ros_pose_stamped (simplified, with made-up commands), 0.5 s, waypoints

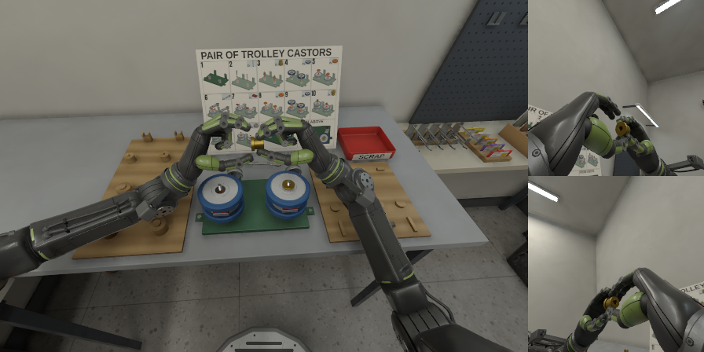R 434 3 211, -7 100 1, 50 3 87, 15, tips 15 31 124, 24 60 125, 7 61 125, -10 42 56, -22 42 51. L 433 37 212, 6 -100 5, -50 -8 -86, 44, tips 15 -17 124, 24 -76 125, 6 -76 125, -10 -40 66, -22 -39 59. Base. Head 0 48. Camera 101 1 489, 67 0 -75, 0 -100 0
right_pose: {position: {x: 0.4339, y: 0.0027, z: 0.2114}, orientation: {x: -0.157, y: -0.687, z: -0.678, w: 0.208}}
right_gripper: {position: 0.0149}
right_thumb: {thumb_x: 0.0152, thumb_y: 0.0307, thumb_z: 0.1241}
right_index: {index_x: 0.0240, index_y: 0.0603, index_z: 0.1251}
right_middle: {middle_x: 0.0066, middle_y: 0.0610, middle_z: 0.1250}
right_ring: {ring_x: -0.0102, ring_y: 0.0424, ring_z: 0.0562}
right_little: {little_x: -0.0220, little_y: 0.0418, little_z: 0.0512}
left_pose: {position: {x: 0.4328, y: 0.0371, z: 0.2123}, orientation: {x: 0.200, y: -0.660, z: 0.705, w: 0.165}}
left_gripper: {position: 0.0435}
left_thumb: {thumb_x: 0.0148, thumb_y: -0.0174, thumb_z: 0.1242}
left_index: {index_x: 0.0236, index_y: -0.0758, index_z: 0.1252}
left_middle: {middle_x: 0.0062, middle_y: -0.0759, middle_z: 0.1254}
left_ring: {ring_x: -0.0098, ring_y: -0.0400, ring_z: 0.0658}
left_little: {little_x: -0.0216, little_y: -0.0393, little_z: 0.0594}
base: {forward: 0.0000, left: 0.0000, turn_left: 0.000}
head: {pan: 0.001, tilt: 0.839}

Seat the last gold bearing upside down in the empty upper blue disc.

right_pose: {position: {x: 0.4335, y: 0.0030, z: 0.2117}, orientation: {x: -0.158, y: -0.687, z: -0.678, w: 0.208}}
right_gripper: {position: 0.0003}
right_thumb: {thumb_x: 0.0154, thumb_y: 0.0389, thumb_z: 0.1221}
right_index: {index_x: 0.0226, index_y: 0.0569, index_z: 0.1240}
right_middle: {middle_x: 0.0064, middle_y: 0.0575, middle_z: 0.1237}
right_ring: {ring_x: -0.0097, ring_y: 0.0411, ring_z: 0.0574}
right_little: {little_x: -0.0214, little_y: 0.0410, little_z: 0.0515}
left_pose: {position: {x: 0.4332, y: 0.0276, z: 0.2124}, orientation: {x: 0.201, y: -0.661, z: 0.704, w: 0.164}}
left_gripper: {position: 0.0342}
left_thumb: {thumb_x: 0.0148, thumb_y: -0.0224, thumb_z: 0.1242}
left_index: {index_x: 0.0236, index_y: -0.0708, index_z: 0.1252}
left_middle: {middle_x: 0.0062, middle_y: -0.0709, middle_z: 0.1255}
left_ring: {ring_x: -0.0099, ring_y: -0.0402, ring_z: 0.0657}
left_little: {little_x: -0.0214, little_y: -0.0393, little_z: 0.0594}
base: {forward: 0.0002, left: 0.0007, turn_left: 0.000}
head: {pan: 0.004, tilt: 0.837}
